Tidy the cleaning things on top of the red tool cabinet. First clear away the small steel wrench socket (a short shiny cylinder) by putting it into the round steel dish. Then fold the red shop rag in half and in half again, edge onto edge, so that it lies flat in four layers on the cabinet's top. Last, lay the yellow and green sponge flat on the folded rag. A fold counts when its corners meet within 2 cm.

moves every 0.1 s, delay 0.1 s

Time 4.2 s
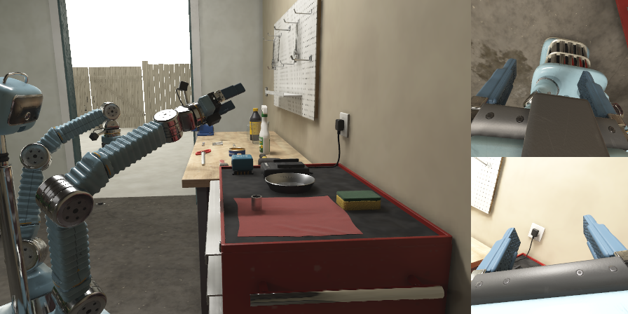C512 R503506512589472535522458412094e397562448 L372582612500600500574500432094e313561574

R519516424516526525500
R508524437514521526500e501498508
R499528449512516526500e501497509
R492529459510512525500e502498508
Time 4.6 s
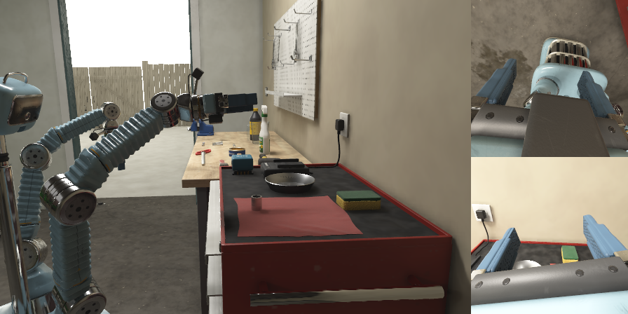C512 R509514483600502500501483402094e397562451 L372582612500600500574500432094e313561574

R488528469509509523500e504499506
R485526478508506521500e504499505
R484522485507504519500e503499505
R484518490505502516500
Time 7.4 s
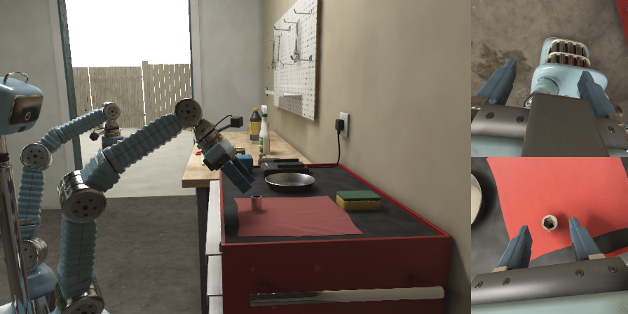C512 R504562465563577489483500401056e403562454 L372582612500600500574500432094e313561574

hold
hold
hold
R503505499
R508513498
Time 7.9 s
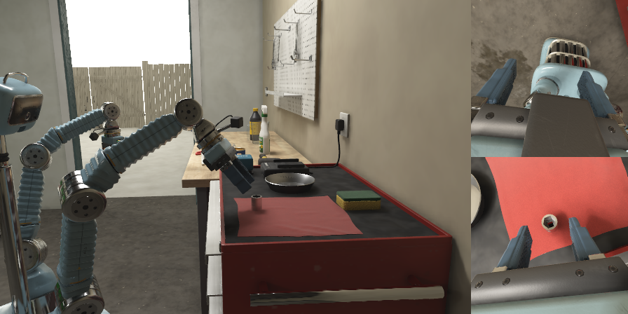C512 R505562465563577489483500401056e403562454 L372582612500600500574500432094e313561574

R510518498
R510517498
R508513498
R506510498500500500460
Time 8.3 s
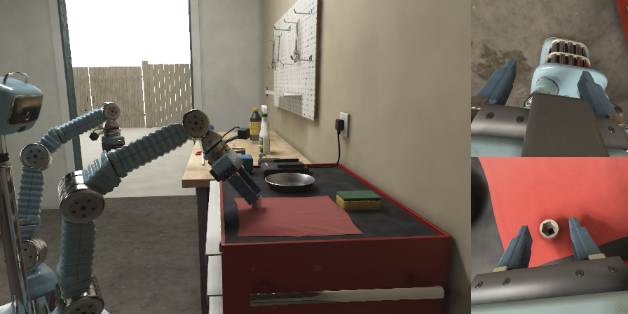C512 R509570464563577489483500401056e403562453 L372582612500600500574500432094e313561574

R504506499500500500460
R503503499500500500460
R501501500500500500460
hold
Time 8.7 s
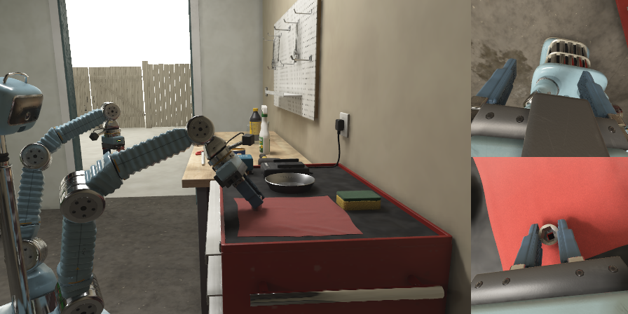C512 R511572464563577489483500401025e404562454 L372582612500600500574500432094e313561574

R499499500
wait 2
R500490501
R501482504
R507477516
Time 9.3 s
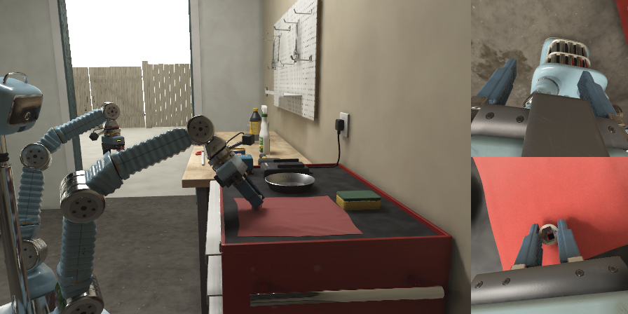C512 R511570464563577489483500401025e406562455 L372582612500600500574500432094e313562574

R513478528500499499500
R519483540500497498500
R522487545500495496500
R524492549500491494500
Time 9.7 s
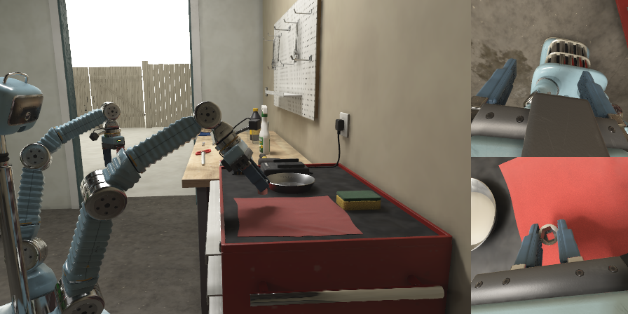C512 R517563476564576491486500401025e419564465 L372582612500600500574500432094e313561573

R525495551500488492500
R525497551501486491500
R524498550501486491500
R521498545501487491500
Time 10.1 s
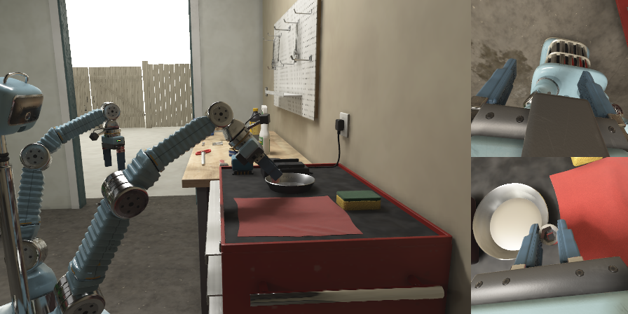C512 R528562497572569502502501400025e426567473 L372582612500600500574500432094e313561573

R518498539500489492500
R510497522500493495500
R503498508
hold
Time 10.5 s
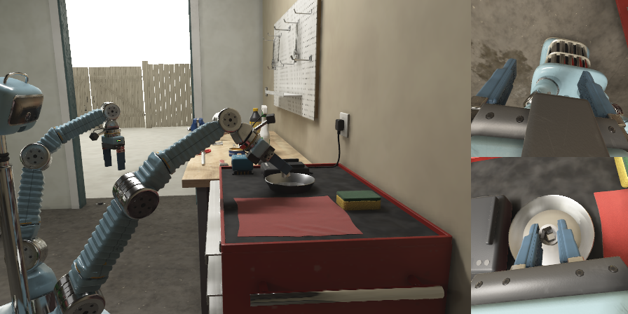C512 R535562510577563512515500401025e429569477 L372582612500600500574500432094e313561573

hold
hold
R499505500499500503500
R498511500499500507500
